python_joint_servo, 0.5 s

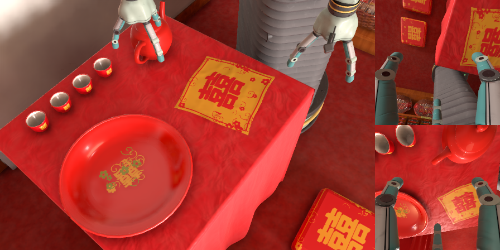R joints 128 83 -108 98 -137 140 52, 369 -536 192, 0 0 -100, 0 100 0, 142, tips 0 -82 147, 71 41 147, -71 41 147. L joints 111 -3 -100 67 -100 107 -56, 515 -83 191, 0 0 -100, 0 -100 0, 142, tips 0 82 147, 71 -41 147, -71 -41 147. Torso joints 191. Camera 1092 -439 831, -55 -1 -83, 10 99 -7
right.servo_j([2.236, 1.441, -1.880, 1.707, -2.386, 2.449, 0.901])
right.gripper.move(0.142)
right.move_thumb(0.000, -0.082, 0.147)
right.move_index(0.071, 0.041, 0.147)
right.move_middle(-0.071, 0.041, 0.147)
left.servo_j([1.945, -0.054, -1.745, 1.168, -1.751, 1.874, -0.984])
left.gripper.move(0.142)
left.move_thumb(0.000, 0.082, 0.147)
left.move_index(0.071, -0.041, 0.147)
left.move_middle(-0.071, -0.041, 0.147)
torso.move(0.191)

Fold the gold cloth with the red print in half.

right.servo_j([2.208, 1.461, -1.852, 1.793, -2.349, 2.418, 1.022])
right.gripper.move(0.121)
right.move_thumb(0.000, -0.068, 0.147)
right.move_index(0.059, 0.034, 0.147)
right.move_middle(-0.059, 0.034, 0.147)
left.servo_j([1.931, -0.060, -1.730, 1.208, -1.758, 1.852, -0.906])
left.gripper.move(0.121)
left.move_thumb(0.000, 0.068, 0.147)
left.move_index(0.058, -0.034, 0.147)
left.move_middle(-0.058, -0.034, 0.147)
